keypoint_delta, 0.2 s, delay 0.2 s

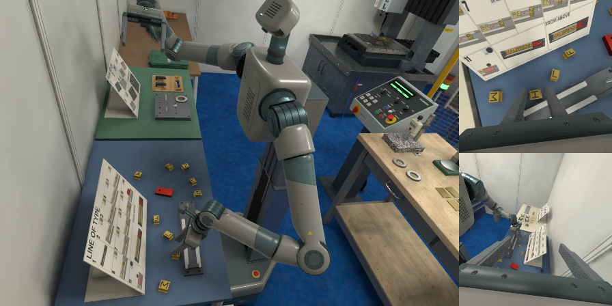R -263 440 1092, 13 48 -87, -97 -11 -21, 128. L -57 1000 605, -44 90 5, 12 0 99, 46. Camera 1910, 9 64 76, 99 -14 0

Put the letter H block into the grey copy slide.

R499500500 L502501498497500496501499495
